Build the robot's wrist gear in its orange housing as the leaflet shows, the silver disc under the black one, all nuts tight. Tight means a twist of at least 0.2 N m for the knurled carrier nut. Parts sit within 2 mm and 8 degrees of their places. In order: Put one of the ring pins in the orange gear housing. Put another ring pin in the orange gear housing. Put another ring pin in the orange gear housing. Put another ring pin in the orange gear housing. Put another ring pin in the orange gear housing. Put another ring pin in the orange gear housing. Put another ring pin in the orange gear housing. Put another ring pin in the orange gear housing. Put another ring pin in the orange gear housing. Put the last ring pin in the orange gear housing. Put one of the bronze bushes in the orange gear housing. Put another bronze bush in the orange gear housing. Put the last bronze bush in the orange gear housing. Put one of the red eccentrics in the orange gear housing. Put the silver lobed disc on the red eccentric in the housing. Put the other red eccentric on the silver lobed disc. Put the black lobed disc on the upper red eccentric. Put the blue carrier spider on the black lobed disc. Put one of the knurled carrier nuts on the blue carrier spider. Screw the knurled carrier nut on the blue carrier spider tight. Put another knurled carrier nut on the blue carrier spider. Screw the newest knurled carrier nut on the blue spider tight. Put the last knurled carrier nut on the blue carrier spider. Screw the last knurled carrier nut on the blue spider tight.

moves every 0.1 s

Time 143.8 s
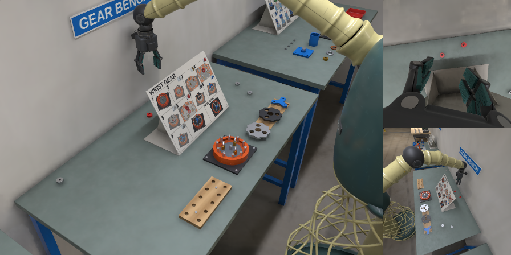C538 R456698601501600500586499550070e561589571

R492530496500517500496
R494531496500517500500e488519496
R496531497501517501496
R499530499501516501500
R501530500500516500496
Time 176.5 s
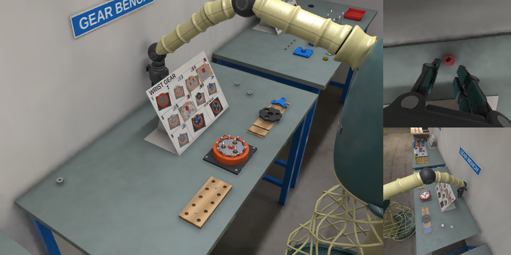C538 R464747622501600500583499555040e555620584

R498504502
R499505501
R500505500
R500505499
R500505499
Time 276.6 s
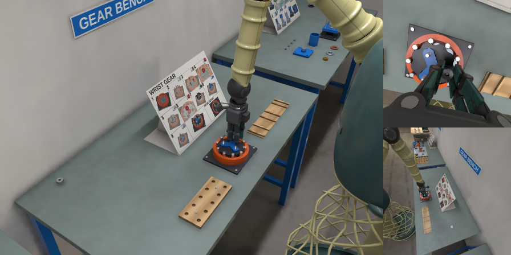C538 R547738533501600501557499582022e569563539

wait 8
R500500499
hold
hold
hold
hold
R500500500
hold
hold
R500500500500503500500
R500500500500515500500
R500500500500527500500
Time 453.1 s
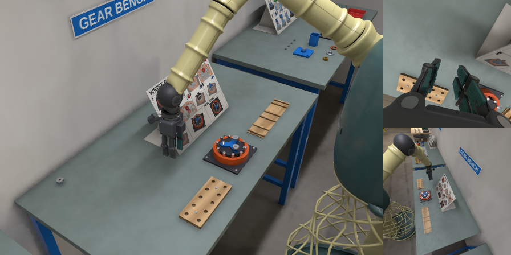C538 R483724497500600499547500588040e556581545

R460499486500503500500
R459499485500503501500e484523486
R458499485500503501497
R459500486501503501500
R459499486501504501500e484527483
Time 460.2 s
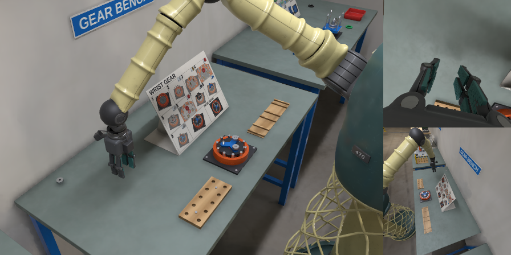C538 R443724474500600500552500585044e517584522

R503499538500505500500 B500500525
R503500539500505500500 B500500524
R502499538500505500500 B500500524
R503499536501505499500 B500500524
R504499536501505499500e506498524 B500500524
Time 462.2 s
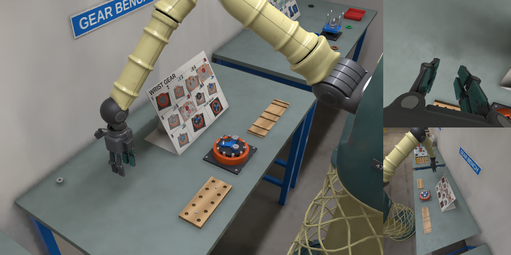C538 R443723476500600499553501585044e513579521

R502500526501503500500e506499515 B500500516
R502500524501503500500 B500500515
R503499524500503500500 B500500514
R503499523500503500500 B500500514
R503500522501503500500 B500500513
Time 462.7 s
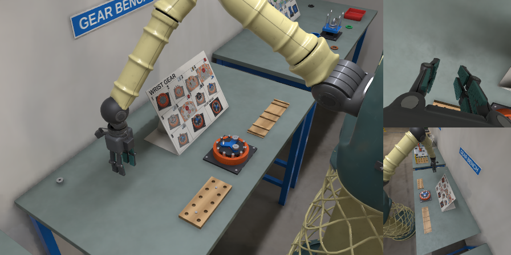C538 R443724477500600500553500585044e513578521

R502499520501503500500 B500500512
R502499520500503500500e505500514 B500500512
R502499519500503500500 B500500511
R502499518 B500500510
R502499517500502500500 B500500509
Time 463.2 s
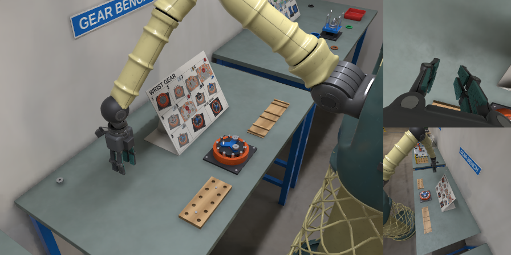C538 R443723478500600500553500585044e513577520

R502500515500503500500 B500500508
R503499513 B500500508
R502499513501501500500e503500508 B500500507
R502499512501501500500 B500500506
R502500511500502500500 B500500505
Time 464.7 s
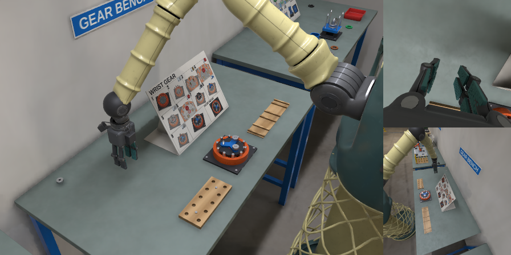C538 R443724484500600500556500583044e514575521

R502500502 B503500500
R504499503 B504500500
R505498504e502501507 B505500500
R504499503 B505500500
R504499503 B506500500
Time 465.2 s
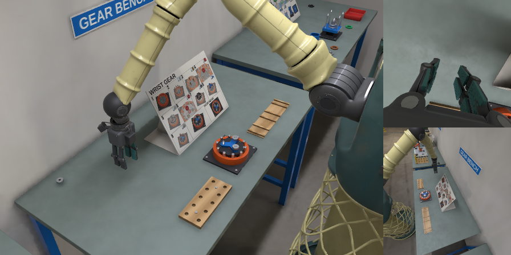C538 R444724484500600500556500583044e514575521

R504499505 B506500500
R505500506 B507500500
R506500506 B508500500
R505499506 B508500500
R506499506 B509500500
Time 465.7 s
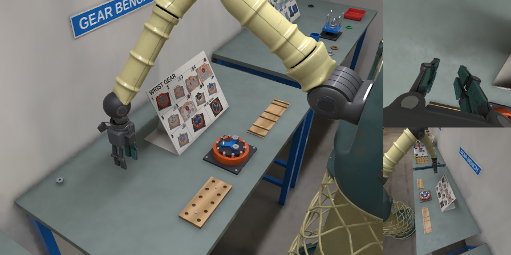C538 R444724484500600500556500583044e513574519

R507499508 B510500500
R507499508e504496500 B510500500
R507499507e504495497 B510500500
R508499508e503494496 B511500500
R508499509e503494497 B512500500
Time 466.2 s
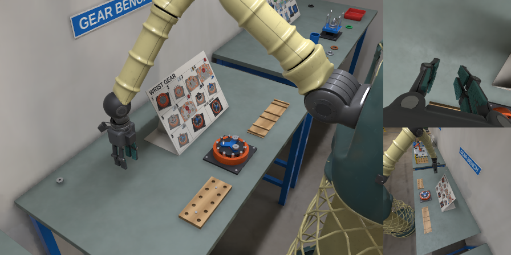C538 R444724484500600500556500583044e512571514

R507499509e503494497 B512500500
R508500510e504494497 B513500500
R509499511e504494496 B513500500
R509499511e504493496 B514500500
R509499511e504494496 B514500500
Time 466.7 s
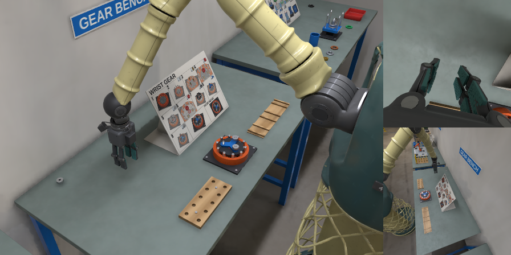C538 R444723484500600500556500583044e510568507

R509500511e504494496 B514500500
R510500511e504495497 B515500500
R509499511e504494497 B515500500
R509499512e504494496 B516500500
R510499513e504494496 B516500500
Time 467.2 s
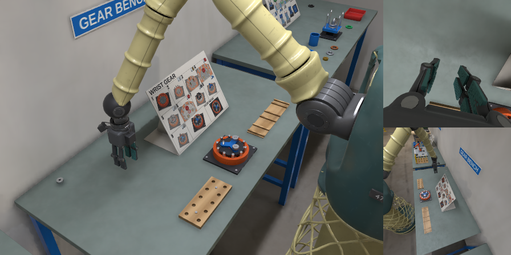C538 R443724484500600500556500583044e507565499

R510499513e504494497 B516500500
R511499513e503495497 B516500500
R510499513e503495497 B517500500
R510500513e503496497 B517500500
R511500513e504496497 B517500500
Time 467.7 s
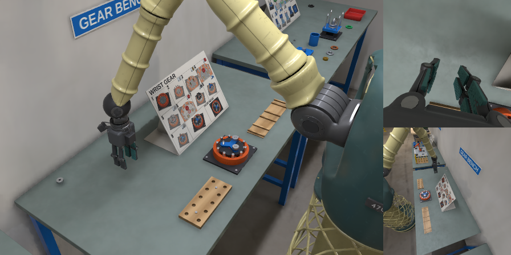C538 R444724484500600500556500583044e504562490

R511499513e504496497 B517500500
R511499514e503495497 B517500500
R510499513e502496497 B517500500
R511499514e503496497 B518500500
R511500513e503497498 B518500500
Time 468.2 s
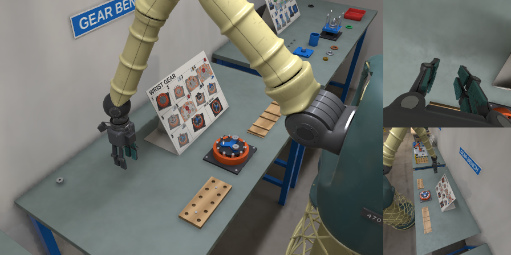C538 R444724484500600500556500583044e500560481

R511500514e502497498 B518500500
R511499514e502497498 B517500500
R511499514e502497498 B517500500
R511499513e502498498 B518500500
R511499513500500500500e502498498 B517500500
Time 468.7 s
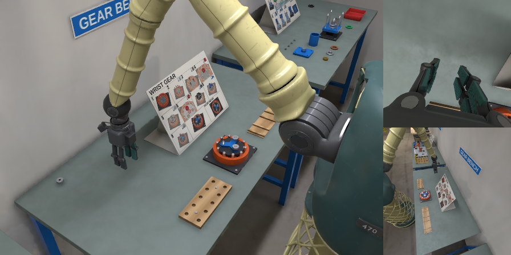C538 R444724484500600500556500583044e496558473

R510499513e502498499 B517500500
R511499515e501498499 B517500500
R511500513e501499499 B517500500
R511500513e501499499 B517500500
R510499512e501499499 B517500500
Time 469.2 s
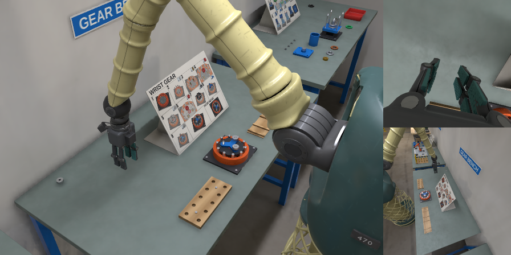C538 R444724484500600500556500583044e492557466

R511499513e501499499 B517500500
R510500513e501499499 B516500500
R510500513e500500499 B516500500
R510499512e500499500 B516500500
R509499512e500499500 B515500500
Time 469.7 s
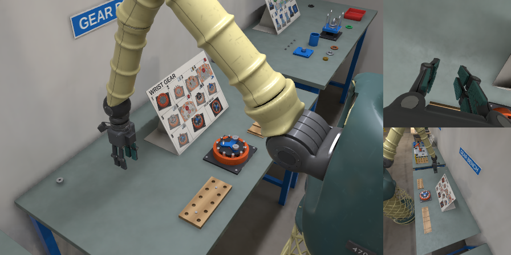C538 R444724484500600500556500583044e487556459

R509499512e500500500 B515500500
R510500512e500500500 B515500500
R509499511e500500500 B514500500
R508499510e500500500 B514500500
R509499511e500501500 B514500500
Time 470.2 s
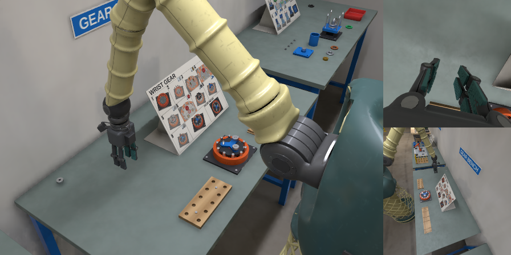C538 R443723484500600500556500583044e482556453

R509500510 B513500500
R508500510e500501500 B512500500
R508499509 B512500500
R507499509e499500499 B512500500
R507499508 B511501500
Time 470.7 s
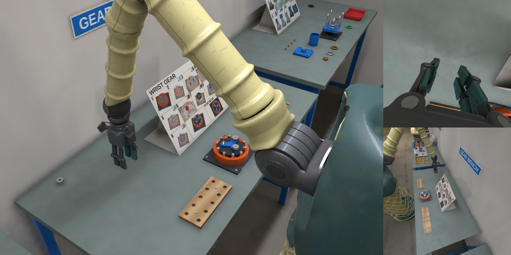C538 R443723484500600500556500583044e479556448

R507500508e498501500 B511501500
R507500508 B510500500
R506500507e499501500 B509500499
R506499507 B509500500
R506499506e499501499 B509500500
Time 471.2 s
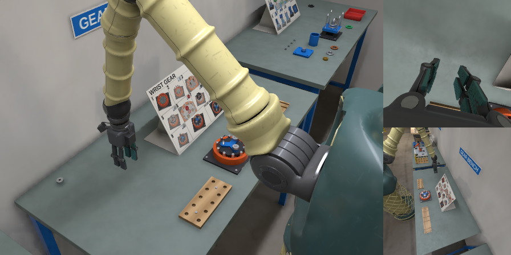C538 R443724484500600500556500583044e475557444

R505499505 B508500500
R504500505 B507500500
R504500506e499501500 B506500500
R504499505 B506500500
R503499503 B505500500
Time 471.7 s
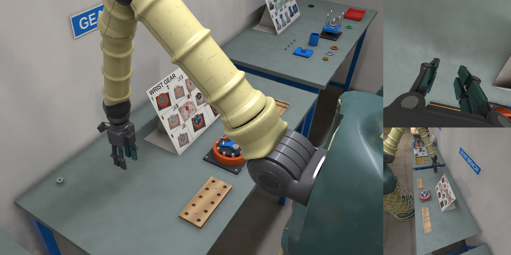C538 R443724484500600500556500583044e473557441

R503499503e499500500 B505501500
R504499504 B504501500
B503501500
R502500501 B503501500
R502500501
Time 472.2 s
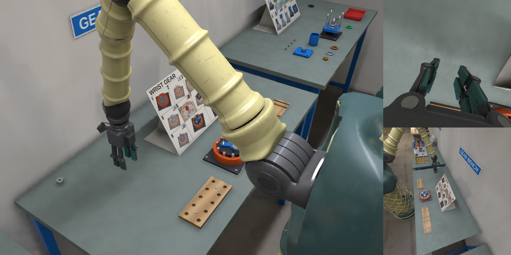C538 R443724484500600500556500583044e472557440

hold
hold
R501499500e498500497
B501501499
R500499499 B501501498
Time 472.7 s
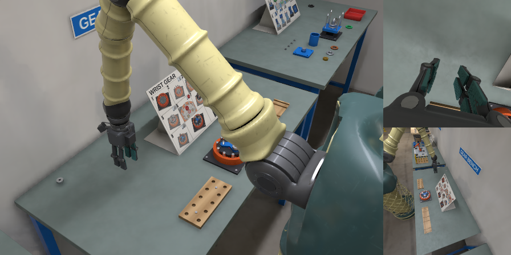C538 R444724484500600500556500583044e471557440

B500501497
R500499498500499500500 B500501496
R499499497 B500501494
R497499495500499500500 B500501493
R497500494 B500500493
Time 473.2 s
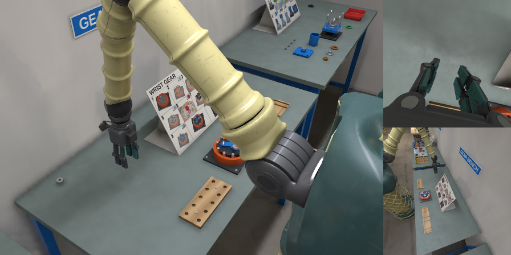C538 R444723486500600500557500582044e472557441

R496500492500499500500 B500500492
R496499491500498500500 B500500490
R495499490 B500500489
R494499490500498500500 B500500488
R493500489500498500500 B500500488
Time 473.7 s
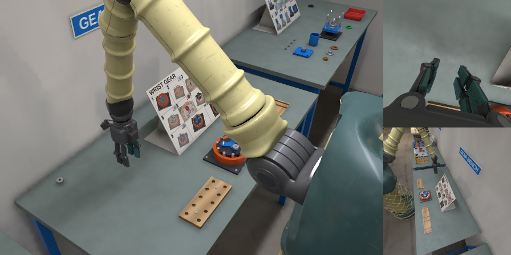C538 R446723487500600500557500582044e473557443

R492500487500498500500 B500500487
R492499485500498500500 B500500486
R491499484500497501500 B500500485
R491499484500497501500 B500500484
R490499484499497500500 B500500483
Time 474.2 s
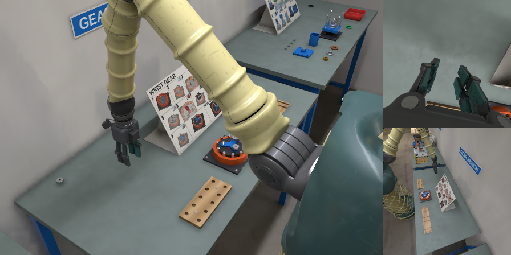C538 R446724488500600500558500581044e474557445

R490499483500497500500 B500500482
R489500481500497500500 B500500482
R488500479500497500500 B500500481
R488499479500496500500 B500500480
R487499479500496500500 B500500479
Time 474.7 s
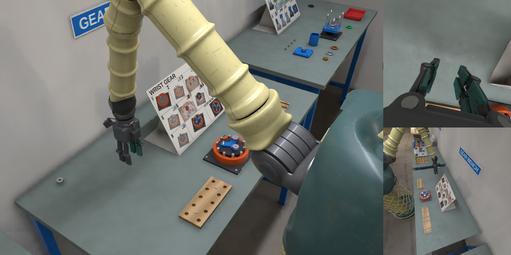C538 R447724490500600501559499581044e476557447

R486499478499496500500 B500501479
R486499477499496500500 B500501479
R486500476500496501500 B500501478
R485500475500496501500 B501501477
R485499475500496500500 B501501477
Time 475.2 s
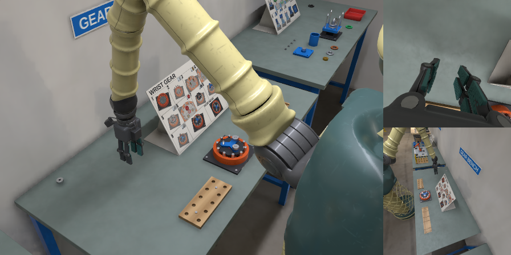C538 R448724491500600500559500581044e478556450

R484499474500496500500 B500501476
R484500475500495500500 B500501476
R484499475499495500500 B500501476
R483499473499496500500 B500501476
R483499472500496501500 B500501476
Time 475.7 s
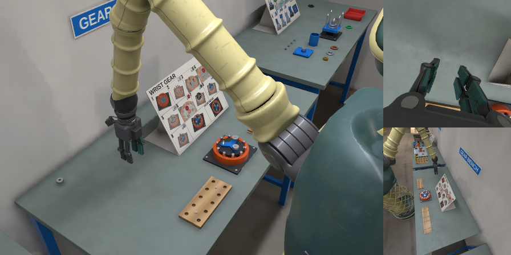C538 R448724491500600500560500580044e479557451

R483499472500495501500e492500478 B500501475
R483499472500495500500 B500501475
R483500472500495500500 B501501475
R482499472500495500500 B501501475
R482499473499495500500 B500501475
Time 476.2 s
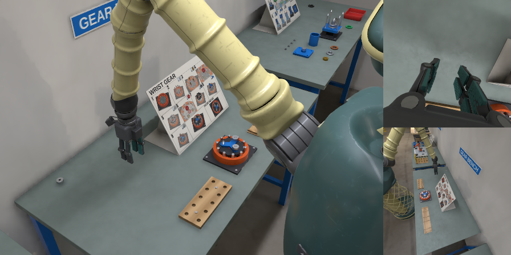C538 R449724492501600501560499580044e481557451

R483499473499495501500 B500501475
R483500472500495501500 B500501476
R482500471500495500500 B500501475
R482499472500495500500 B501501476
R483499473500495500500 B501501476
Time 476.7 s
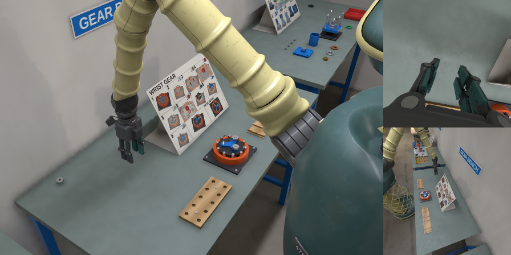C538 R449724492500600501560499580044e483558452

R483499472499495500500 B500501475
R484499473499496500500 B500501476
R483499474500496501500 B500501477
R482500472500495501500 B500501477
R483500473500495500500 B501501478
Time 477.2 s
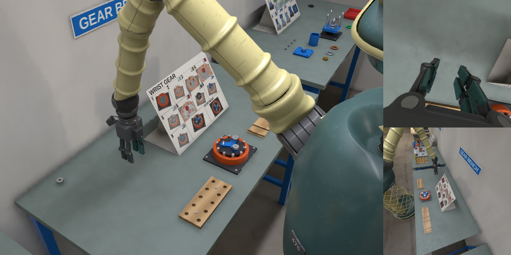C538 R449724492500600500560500580044e486558452

R483499474500495500500 B501501478
R484500475500496500500 B500501478
R485500476499496500500 B500501479
R485499476499496500500 B501501480
R484499475500496500500 B501501480
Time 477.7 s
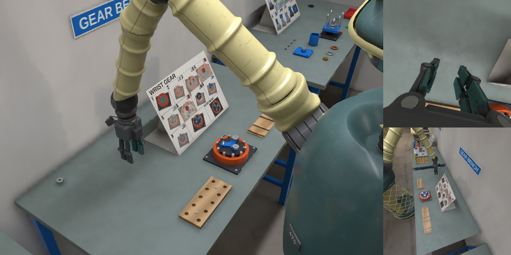C538 R448723491500600500560500580044e488560451

R485500477500496500500 B500501481
R487499478500496501500 B500501482
R488499479500496501500 B500501483
R487500479500496500500 B500501483
R487500480500497500500 B501501485
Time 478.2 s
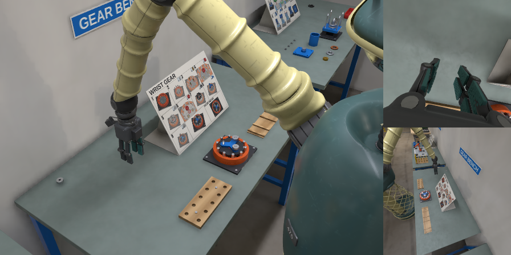C538 R448724491500600501559499581044e490560450

R487500480499497500500 B501501485
R488499482500497500500 B500501485
R491499485500497500500 B500501487
R491499484500497500500 B501501488
R489500483500497500500 B501501489
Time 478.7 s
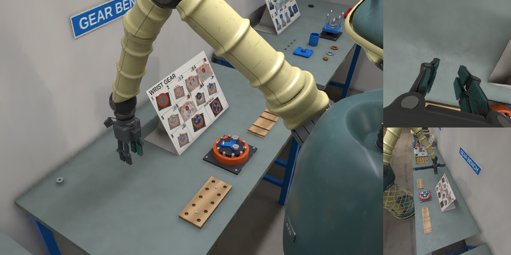C538 R447723490500600501559499581044e492561449

R490500485500497500500 B500501489
R493500488 B500501490
R494499489499498501500e498502491 B501501492
R492499488 B501501493
R492500489500498500500 B501501493
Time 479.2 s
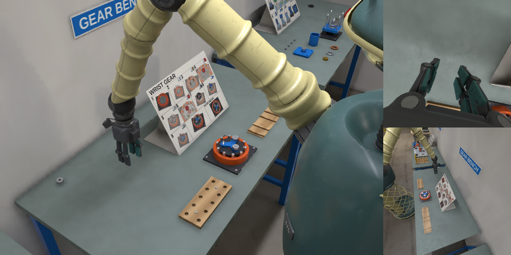C538 R446723488500600500558500581044e493562447

R495500492 B501501495
R497500493500499500500 B501501496
R497500494500499500500 B500501496
R497499494500499500500
R498499495500499500500
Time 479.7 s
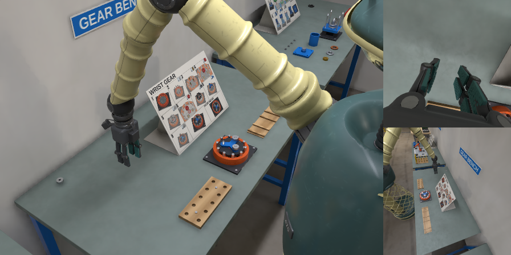C538 R446723487500600500558500582044e493563446

R497499495
hold
hold
hold
R495500500 B500500500
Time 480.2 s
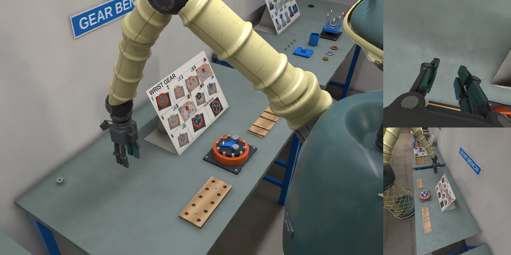C538 R445723486500600500557500582044e493563445

R487502499
R475504499
R464506500
R458507500
R458507500
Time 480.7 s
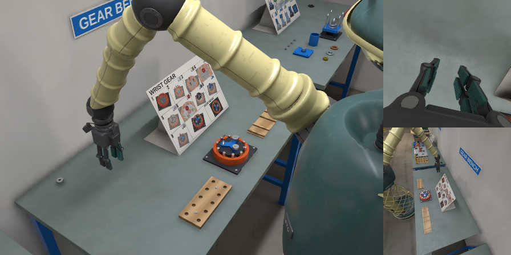C538 R428726486501600500557500582044e486571442

R458506500500499501500
R458505500500499501504
R457506499e482527494
R458507499
R458507499500500501497
